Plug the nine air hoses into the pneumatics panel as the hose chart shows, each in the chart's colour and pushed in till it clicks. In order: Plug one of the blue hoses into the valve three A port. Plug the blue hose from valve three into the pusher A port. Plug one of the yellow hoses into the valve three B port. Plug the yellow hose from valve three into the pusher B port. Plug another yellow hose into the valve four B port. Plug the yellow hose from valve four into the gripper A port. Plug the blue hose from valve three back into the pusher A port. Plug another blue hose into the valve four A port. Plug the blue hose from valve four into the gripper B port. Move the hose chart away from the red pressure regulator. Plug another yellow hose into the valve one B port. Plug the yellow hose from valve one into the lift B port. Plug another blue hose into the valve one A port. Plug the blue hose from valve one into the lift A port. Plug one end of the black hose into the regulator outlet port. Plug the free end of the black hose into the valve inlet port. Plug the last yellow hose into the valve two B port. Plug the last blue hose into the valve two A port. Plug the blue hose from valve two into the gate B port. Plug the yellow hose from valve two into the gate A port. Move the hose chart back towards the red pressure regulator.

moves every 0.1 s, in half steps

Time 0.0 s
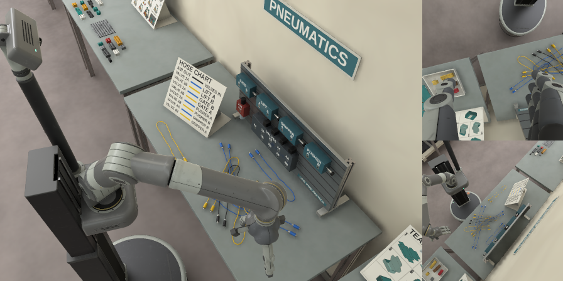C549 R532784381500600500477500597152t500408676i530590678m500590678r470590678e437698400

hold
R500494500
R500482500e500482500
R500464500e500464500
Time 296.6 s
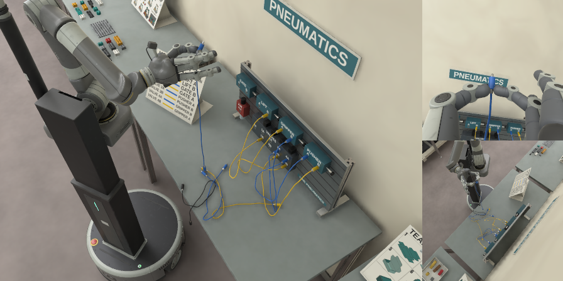C549 R486682501586485549547487413005t500483659i530594676m500512661r470594676e358661531

hold
hold
hold
hold
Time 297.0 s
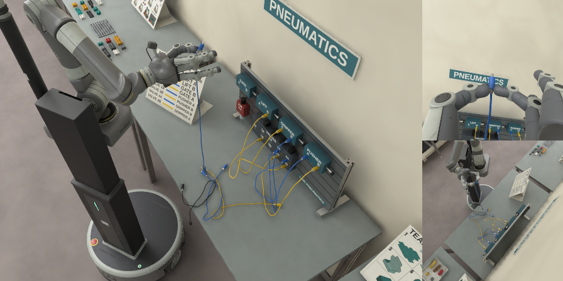C549 R486682501586485549547487413005t500483659i530594676m500512661r470594676e358661531

hold
hold
hold
hold
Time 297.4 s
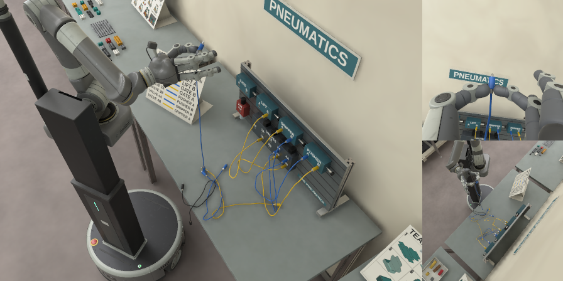C549 R486682501586485549547487413005t500483659i530594676m500512661r470594676e358661531

hold
hold
hold
hold
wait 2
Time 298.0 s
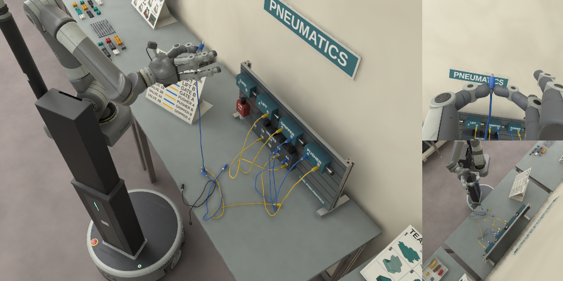C549 R486682501586485549547487413005t500483659i530594676m500512661r470594676e358661531

R509504487498504500500
R524508472498508500500
R544516451496512501500
R560524434494516501500t500521484m500469477
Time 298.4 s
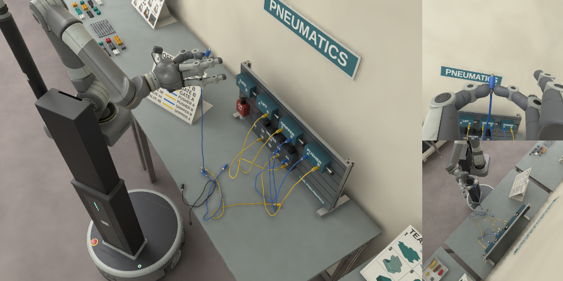C549 R493684493589487543541484410005t500483659i530594676m500512661r470594676e364660530

R568526424494518501500t500518487i500498501m500474482r500498501
R570526422495520503500t500519486i500499501m500472480r500499501
R567526420495522503500t500521484m500469477
R567526420495522503500t500522483i500501500m500468475r500501500
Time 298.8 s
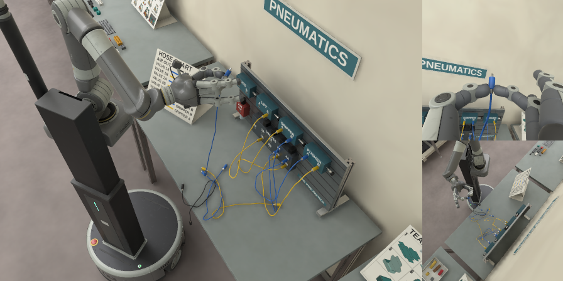C549 R508690475595491531529481406005t500483659i530593677m500512661r470593677e382660525

R569526420494522508500
R571526419494522510500
R569524420494522510500
R567524420492522510500
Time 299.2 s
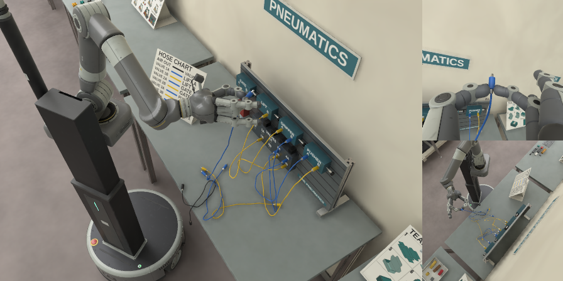C549 R524696457599499517516478404005t500483659i530594677m500512661r470594677e399663521

R568524422493522512500
R563522427495522512500
R547516448496518509500
R529510466497512505500
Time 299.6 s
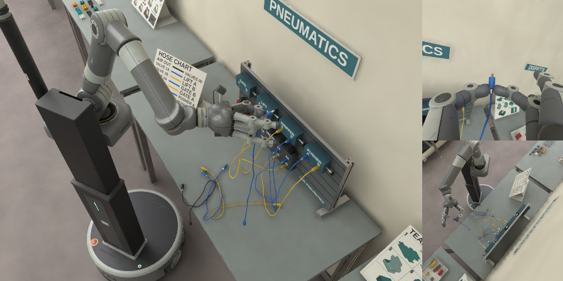C549 R536701443600507504506474404005t500483659i530594677m500512661r470594677e412668518

R511502485
R501498496t500521484m500469477
Rt500519486i500499500m500472480r500499500
Rt500516489i500496501m500476485r500496501
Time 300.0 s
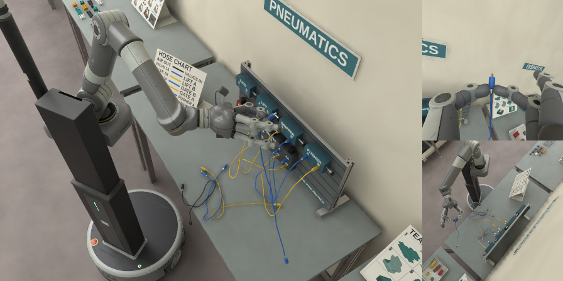C549 R537701442600507503504474403005t500483659i530593677m500512661r470593677e414669518

Rt500513491i500496502m500481489r500495502
R500500500t500511492i500498501m500484491r500498501
Ri500501500r500501500
Ri500502499r500503499
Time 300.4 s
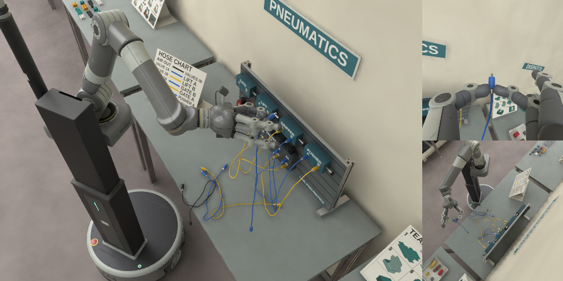C549 R537701442600507502504474403006t500483658i530591678m500512661r470591678e414669518

hold
Ri500503499m500483490r500503499
hold
hold
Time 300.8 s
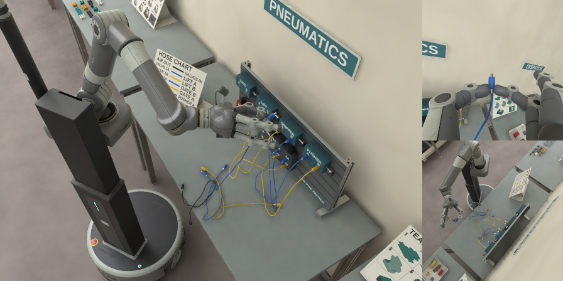C549 R537701442600507502504474403006t500483658i530594677m500512661r470594677e414669518

hold
hold
hold
hold
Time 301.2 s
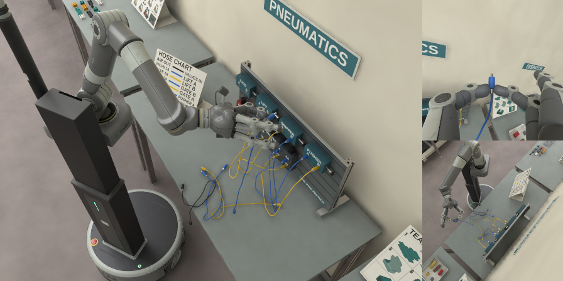C549 R537701442600507502504474403006t500483658i530595677m500512661r470594677e414669518

hold
hold
hold
hold
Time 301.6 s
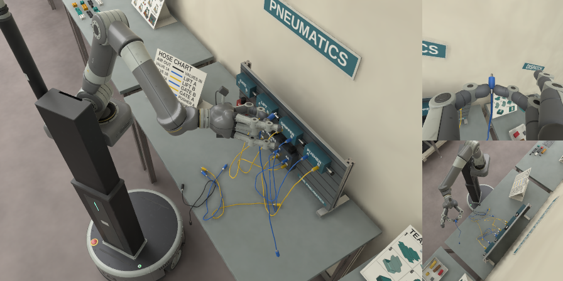C549 R537701442600507502504474403006t500483658i530595677m500512661r470594677e414669518

hold
hold
hold
hold
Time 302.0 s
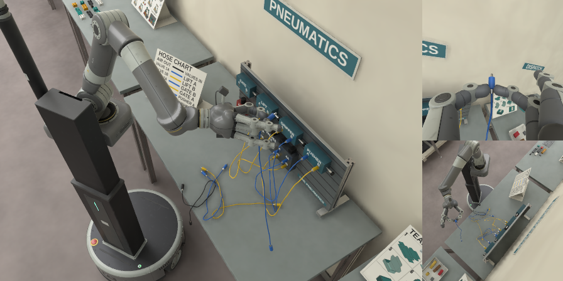C549 R537701442600507502504474403006t500483658i530595677m500512661r470594677e414669518

hold
hold
hold
hold
